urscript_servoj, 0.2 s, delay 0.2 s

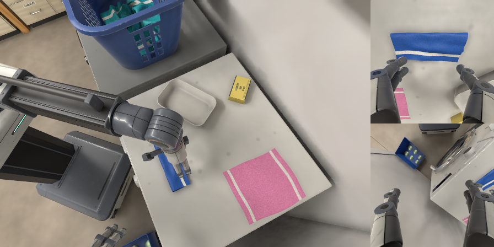R joints -6 104 196 0 -104 -84, 644 -107 1024, 0 0 -100, 0 100 0, 126, tips 0 -75 146, 12 74 147, -12 74 147. L joints 2 93 227 0 -93 -52, 696 192 908, 0 0 -100, -64 77 0, 98, tips 0 58 146, 12 -57 147, -12 -57 147. Torso joints 607. Camera 801 94 1508, -18 32 -93, 94 33 -7
servoj([-0.1058, 1.8218, 0.196, -0.0004, -1.8226, -1.4655]) # right
rq_move(0) # right
set_thumb([0.000, -0.075, 0.146]) # right
set_index([0.012, 0.074, 0.147]) # right
set_middle([-0.012, 0.074, 0.147]) # right
servoj([0.0360, 1.6274, 0.227, 0.0036, -1.6292, -0.9085]) # left
rq_move(56) # left
set_thumb([0.000, 0.058, 0.146]) # left
set_index([0.012, -0.057, 0.147]) # left
set_middle([-0.012, -0.057, 0.147]) # left
set_torso([0.607])

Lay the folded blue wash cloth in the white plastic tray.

servoj([0.0322, 1.6298, 0.225, 0.0040, -1.6328, -0.7520]) # left
rq_move(73) # left
set_thumb([0.000, 0.053, 0.146]) # left
set_index([0.012, -0.052, 0.147]) # left
set_middle([-0.012, -0.053, 0.147]) # left
